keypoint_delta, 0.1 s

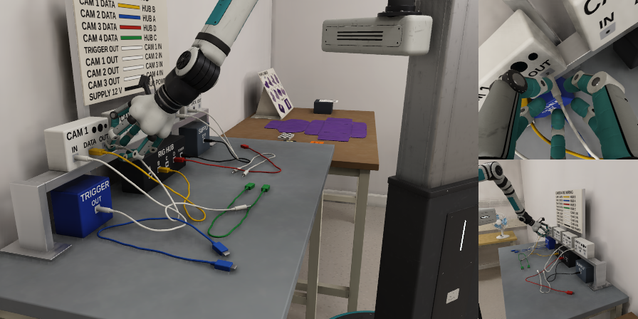R -261 234 883, -71 67 21, 64 74 -19, 34, tips 0 -25 146, 24 -8 146, 15 20 147, -15 20 146, -23 -8 147. Base. Camera 401, 0 29 96, 100 0 0

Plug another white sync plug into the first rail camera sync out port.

R498497502507508498493492502t500506500i494502500m496495500r504495500l506502500
